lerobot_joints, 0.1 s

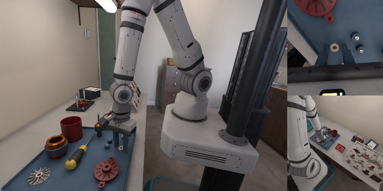R joints -36 30 141 0 9 -41, 324 193 801, 0 0 -100, 98 -22 0, 32. Torso joints 484. Base. Camera 156 613 1164, 19 -93 -31, -97 -22 6
{"j1.pos": -36.2, "j2.pos": 29.7, "j3.pos": 141.1, "j4.pos": -0.4, "j5.pos": 9.4, "j6.pos": -40.6, "grip.pos": 29, "t1.pos": 484.2, "forward.pos": 0.0, "left.pos": 0.0, "turn_left.pos": 0.0}

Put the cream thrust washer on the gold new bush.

{"j1.pos": -36.2, "j2.pos": 30.1, "j3.pos": 141.0, "j4.pos": -0.5, "j5.pos": 9.0, "j6.pos": -40.6, "grip.pos": 29, "t1.pos": 484.3, "forward.pos": 0.0, "left.pos": 0.0, "turn_left.pos": 0.0}
